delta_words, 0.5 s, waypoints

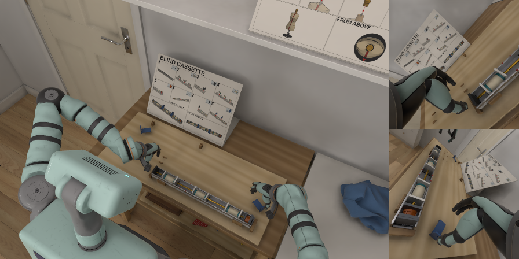R 242 1044 502, 0 100 0, -51 0 86, 62, tips 12 2 104, 18 76 105, 4 76 105. L -159 1003 648, 1 100 -1, -51 0 -86, 29, tips 12 -10 104, 12 -68 105, 5 -36 62. Base. Camera 1128, 0 78 62, 100 0 0

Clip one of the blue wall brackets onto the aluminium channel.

R right 6 down 53 away 3 tipaway 0t500500500i500500500m500500500 L up 1 close 1t500500500i500500500m500500500 B500500500
